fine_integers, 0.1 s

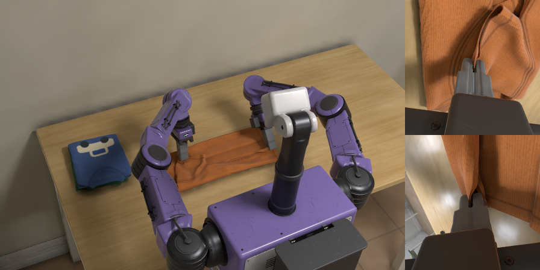R 496 -279 34, -69 0 -73, 73 0 -69, 3. L 575 22 42, -24 0 -97, -97 0 24, 3. Base. Camera -642 590 1466, 63 -33 -70, -44 -90 3
49635,-27933,3371,-17817,-17790,7117,324,57476,2245,4238,20890,-20934,-2625,263,0,0,0

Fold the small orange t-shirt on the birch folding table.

49375,-27948,4099,-18188,-18168,6645,44,56799,2220,5826,21002,-21044,-2439,57,-2,0,0
